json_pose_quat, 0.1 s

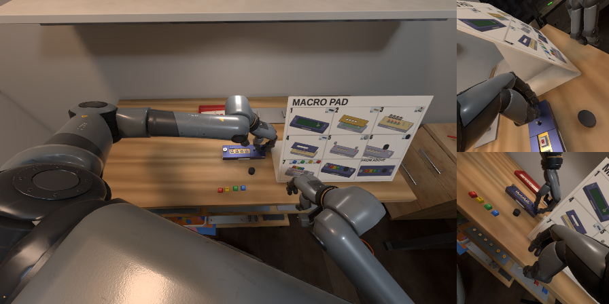R 370 -101 53, -5 -3 -100, 85 52 -5, 31, tips 17 23 123, 26 71 125, 6 71 125, -13 40 67. L 528 50 42, 0 0 -100, -54 84 0, 8, tips 17 -34 123, 25 -59 125, 6 -58 124, -13 -41 65. Head 22 56. Camera 116 27 596, 52 21 -83, 37 -93 0
{"right": {"position": [0.370, -0.101, 0.053], "rotation": [0.013, -0.491, -0.871, 0.024], "gripper": 0.031, "thumb": [0.017, 0.023, 0.123], "index": [0.026, 0.071, 0.125], "middle": [0.006, 0.071, 0.125], "ring": [-0.013, 0.040, 0.067]}, "left": {"position": [0.528, 0.050, 0.042], "rotation": [0.001, -0.280, 0.960, 0.002], "gripper": 0.008, "thumb": [0.017, -0.034, 0.123], "index": [0.025, -0.059, 0.125], "middle": [0.006, -0.058, 0.124], "ring": [-0.013, -0.041, 0.065]}, "head": [0.382, 0.978]}

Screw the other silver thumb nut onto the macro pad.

{"right": {"thumb": [0.017, 0.023, 0.124], "index": [0.026, 0.070, 0.125], "middle": [0.006, 0.070, 0.125], "ring": [-0.013, 0.040, 0.066]}, "left": {"position": [0.528, 0.051, 0.042], "gripper": 0.014, "thumb": [0.017, -0.031, 0.123], "index": [0.025, -0.062, 0.125], "middle": [0.006, -0.062, 0.125], "ring": [-0.013, -0.041, 0.067]}}
